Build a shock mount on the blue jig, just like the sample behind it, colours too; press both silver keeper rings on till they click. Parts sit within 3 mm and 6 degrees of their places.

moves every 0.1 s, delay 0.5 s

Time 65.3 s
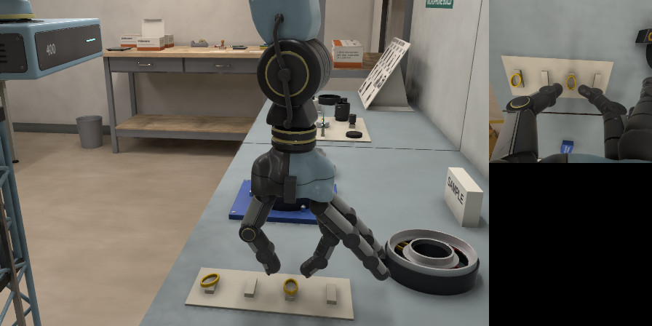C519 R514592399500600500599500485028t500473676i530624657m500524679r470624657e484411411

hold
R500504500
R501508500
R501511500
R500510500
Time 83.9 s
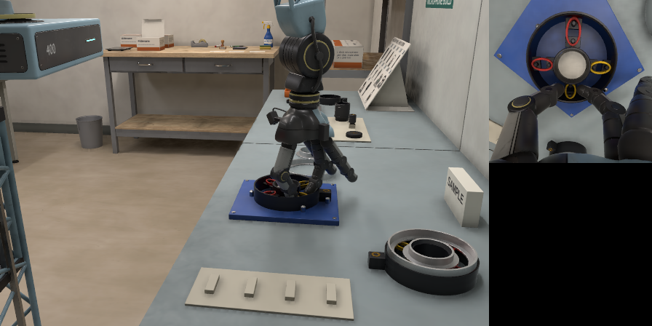C519 R527592475500600500581500559023t500476676i530622660m500523678r470622659e495411465

R509498550499509500500t500488500i500503498m500511500
R509501551500511500500t500488500m500512500
R509502551500512500500t500488500m500511500
R510502551500512500500t500488500m500512500
R510501552501513500500t500490500m500510500
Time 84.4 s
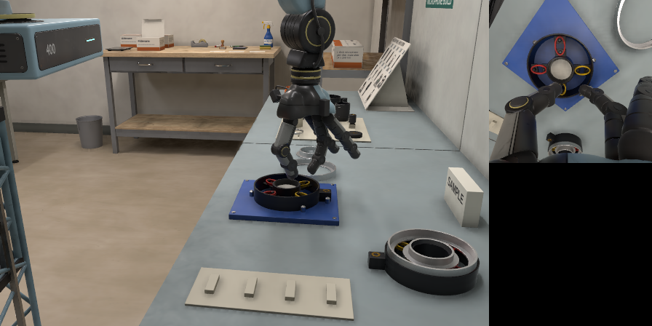C519 R530581487500600500584500554038t500468676i530624658m500530678r470625657e489405475

R510501552501513499500t500493500
R510502551500513499500
R509503551500513500500
R509504551500512500500
R510504551500511499500
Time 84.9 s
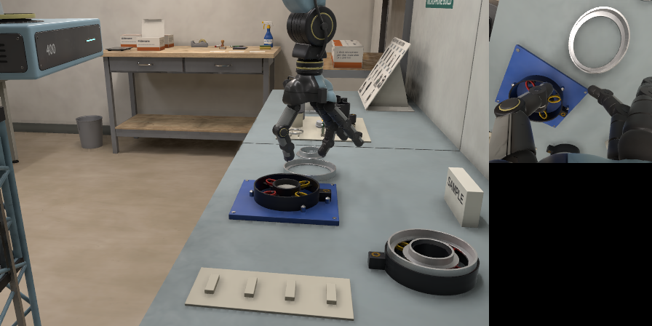C519 R536582518499600500595501532075t500450676i530624658m500549679r470624657e487410495

R509505552500509499500
R509507552500507499500
R509511548501505499500
R508515540
R505517527
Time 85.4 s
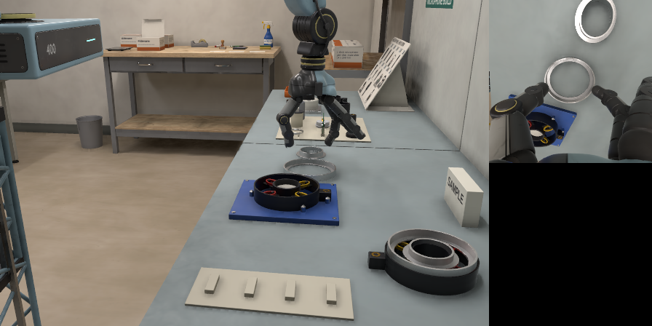C519 R541583543499600499599501510081t500447676i530624658m500551678r470624657e483419515

R503515514
R501511504
R500505500
hold
R500500500
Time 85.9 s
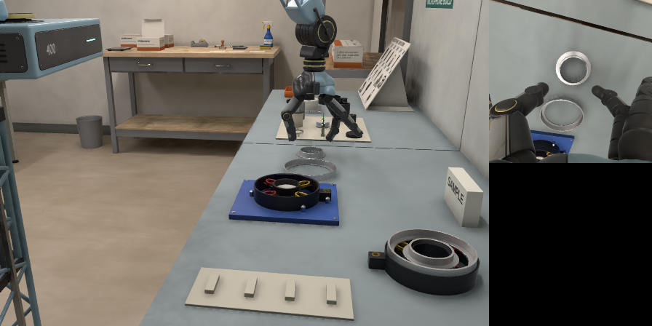C519 R545589568500600499600500500081t500447676i530624658m500551678r470624657e482433528

hold
hold
R500504499
R501507499t500502500i500501499m500499500
R502510499t500500499m500500499
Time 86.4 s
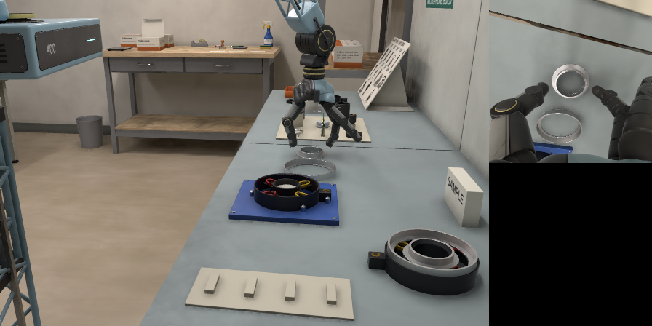C519 R546593570500600500600500501081t500447676i530624658m500551678r470624657e483436529

R501509500t500504499i500500499m500494499r500499501
R500506500t500501500i500501499m500499500r500500499
R500503500t500504500i500502498m500497500
R500502500t500507500m500495500r500501499
R500502500t500510500m500491500
Rt500501500m500498500
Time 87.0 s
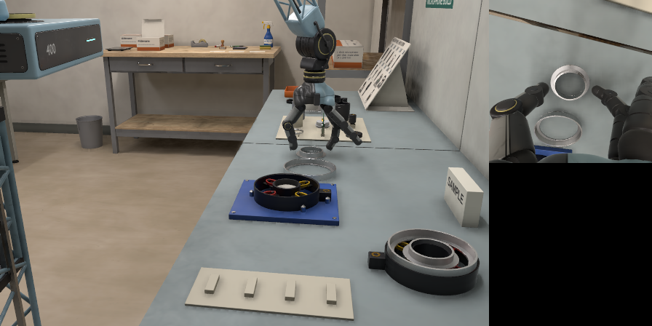C519 R546597570500600500600500501078t500448676i530623659m500550678r470624657e484439530

R500501499t500503500i500502498m500494500r500497503
Rt500507499i500498501m500488498r500493506
Rt500511499i500494505m500483497r500493506
Ri500493505m500485497r500492506
Rt500513498i500495504m500481496r500492506
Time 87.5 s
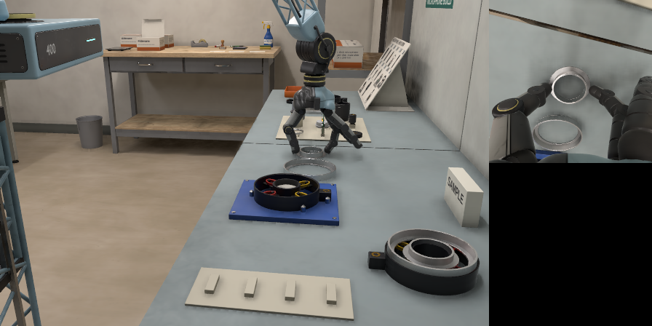C519 R546598570500600500600500501065t500455676i530621660m500543678r470625656e484440530

R500499500i500496503r500492506
R500488499i500499501r500492505
R499477495r500492505
R495471481i500499500r500492505
R490473465r500492505
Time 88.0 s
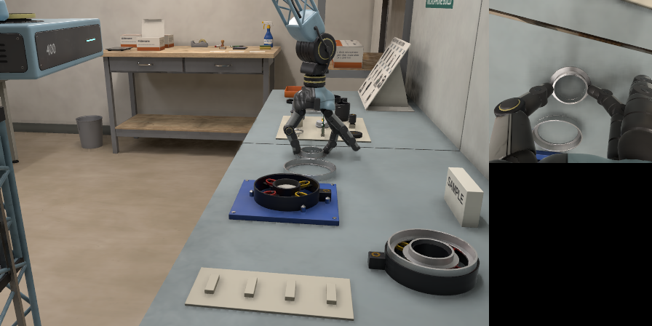C519 R546598570500600500600500501062t500456676i530612668m500542678r470616664e484440530

R487479455i500498501r500492504
R484486451i500494503
R483491449
R484494448i500494503r500497501
R485495447i500494503
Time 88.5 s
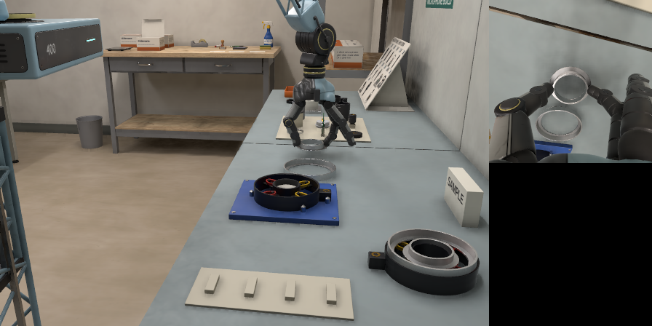C519 R545589565501600500600499501062t500456676i530608670m500542678r470604672e482428524

R485495446
R484494447i500495502
R484494448
R486493448
R487494447
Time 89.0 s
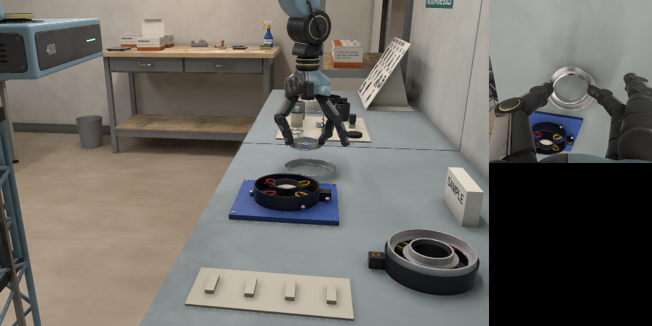C519 R536583538501600500600499501062t500456676i530601674m500542678r470596676e482413509

R487495447
R485499448
R486506453
R488512461
R493515476499501501500
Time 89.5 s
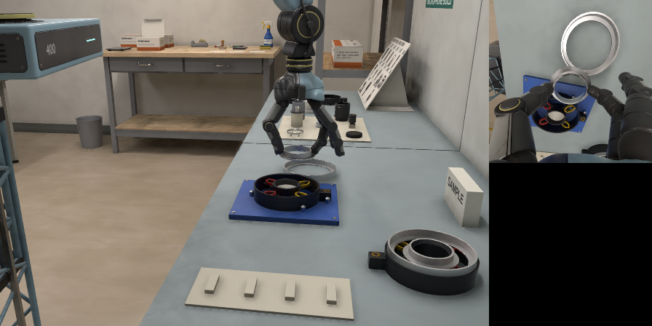C519 R528580509501600500600499501062t500456676i530595676m500542678r470595676e483404492

R497514491
R500509499
hold
hold
hold
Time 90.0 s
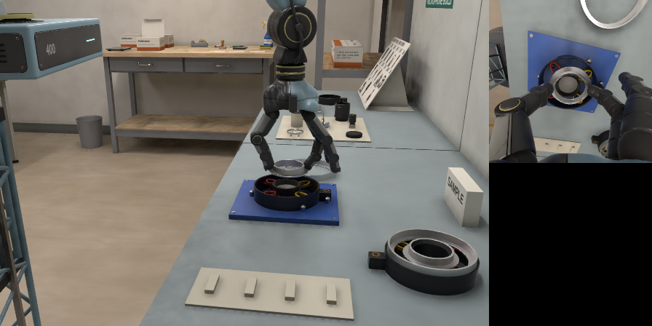C519 R521582485500600500600500500062t500456676i530595676m500542678r470595676e487403477

hold
R500500500
R500500501
R500501502
R500502501
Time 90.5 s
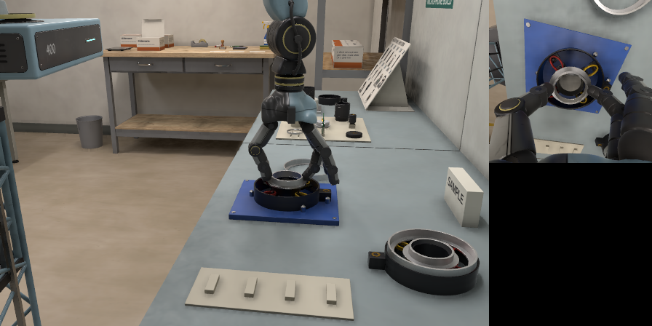C519 R521586484500600500600500500062t500456676i530595676m500542678r470595676e489405478

R500503500
R500504500
R499504500
R499503500
R500503500
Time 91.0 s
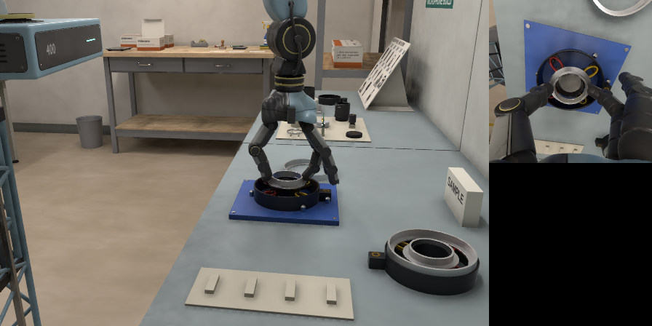C519 R521586484500600500600500500062t500456676i530595676m500542678r470595676e489406479

R501503500
R500503500
R500504500
R500505500
hold
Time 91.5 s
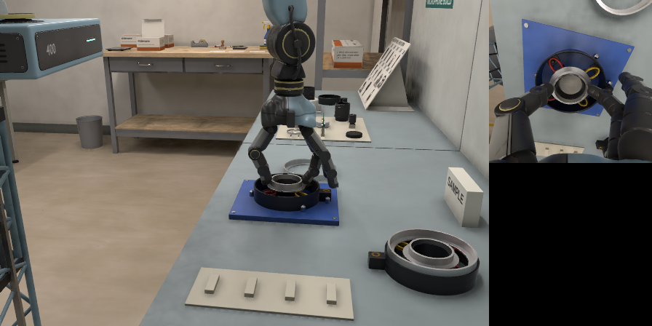C519 R521588484500600500600500500062t500456676i530595676m500542678r470595676e490407479

R500500500
hold
hold
hold
hold
hold
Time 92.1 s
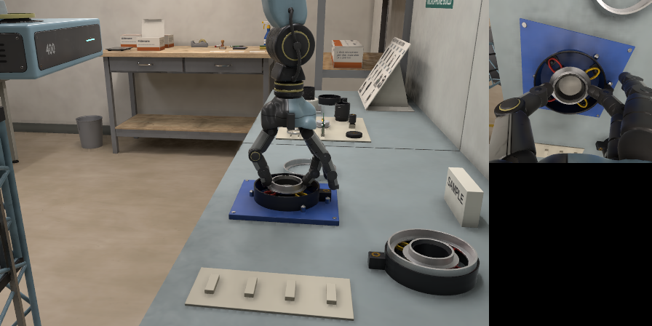C519 R521589484500600499600500500062t500456676i530595676m500542678r470595676e490408479

R500500500501499500500t500506499m500490498
Rt500499500m500499500
R500500500m500501500
Rt500499500
Rt500499500m500501500
Rt500499500m500501500
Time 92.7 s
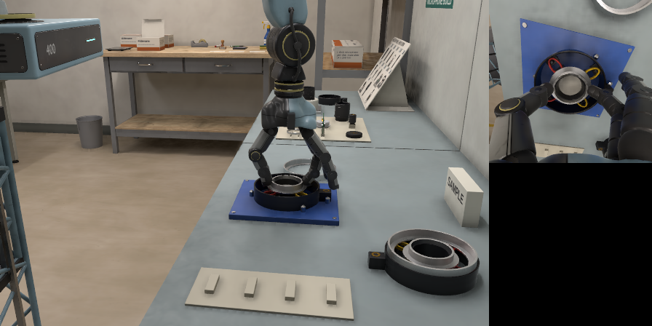C519 R521589484500600500600500501062t500456676i530595676m500542678r470595676e491408478

Rt500495500i500502499m500505500r500502499
Rt500493500i500515492m500506500r500515492
R500494501i500520489r500517491
R501483504t500497500i500519488r500516490
R504477514t500498500i500515489m500502500r500515490
R510480529t500495500i500510492m500505500r500512491
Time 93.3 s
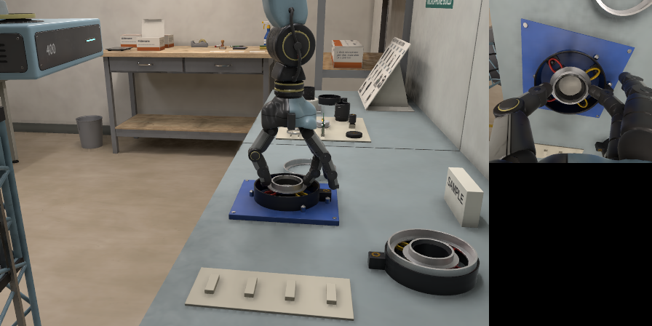C519 R521589485500600500600500501066t500454676i530595676m500544678r470595676e491408478

R516488541t500492500i500507495m500508500r500508493
R518496548t500490500m500510500r500503497
R518502549t500489500i500501499m500511500r500503497
R519504548t500488500m500512500r500503497
R519507548t500488500i500502498m500512500
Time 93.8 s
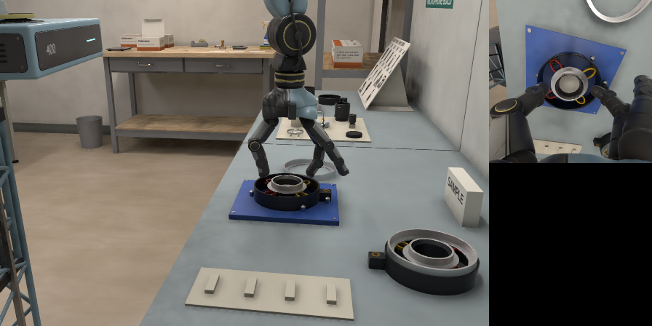C519 R522582489500600501600500501078t500448676i530620661m500550678r470619662e486402481

R520510548t500487500m500511500r500503497
R518515543t500488500m500511500r500503497
R515519535t500489500m500511500r500503497
R509520523t500488500m500511500
R503517510t500492500
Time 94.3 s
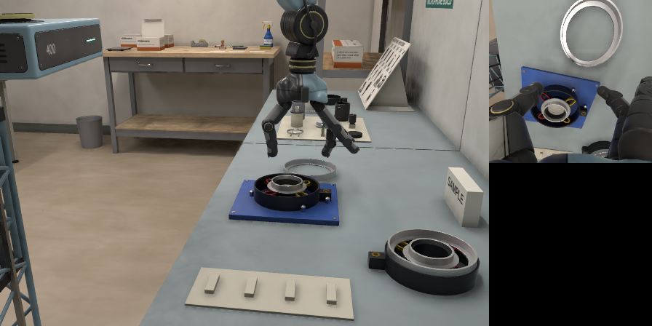C519 R533582517500600500600500501113t500432676i530622659m500568678r470618662e485409498

R500511502t500495500
R500506499t500497500r500506495
Rt500499500
hold
Rr500505496
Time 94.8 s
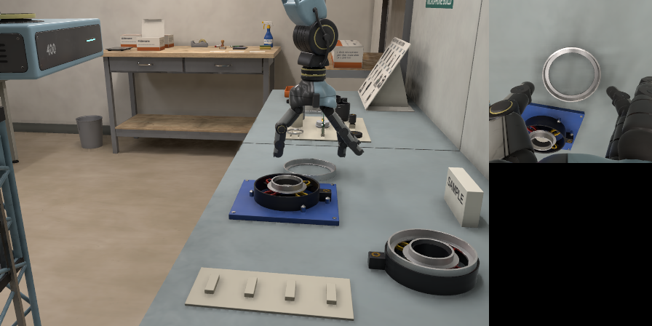C519 R540591533499600500600501501147t500414676i530623659m500585678r470616665e488421509

Rr500505496
R500500500r500505496
R500502500r500504496
R500506501
R501509501500501500500t500504500i500502498m500497500r500502498
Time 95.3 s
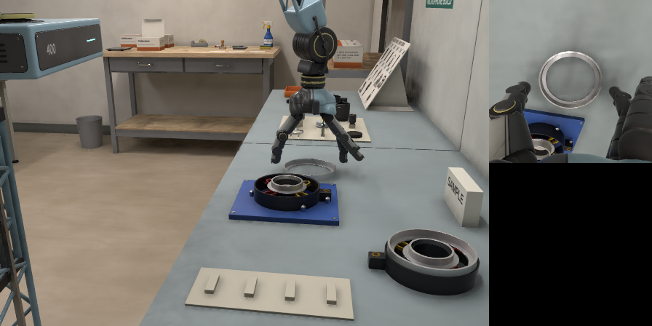C519 R540593533500600500600500501150t500412676i530623659m500586678r470618663e488422509

R501510500t500502501m500497501
R501508499t500506502i500499500m500490503r500501499
R500505499t500501500i500502498m500498500r500503497
R500502500t500504499m500497499
R500501500t500506499m500496498
